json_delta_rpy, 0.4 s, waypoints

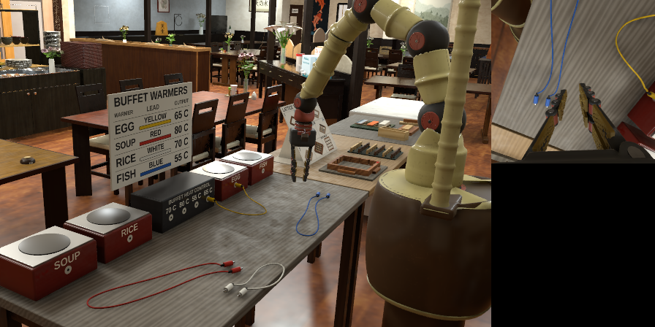R 539 -161 101, 0 1 -100, 84 55 1, 27. Base. Camera -243 1490 674, 50 -82 -28, -84 -54 4

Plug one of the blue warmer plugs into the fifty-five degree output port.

{"arm": {"position": {"x": -39.6, "y": -82.5, "z": -30.4}, "rotation": {"roll": -0.4, "pitch": 0.4, "yaw": -16.0}}, "base": {"forward": -0.1, "left": 0.0, "turn_left": 0.0}}
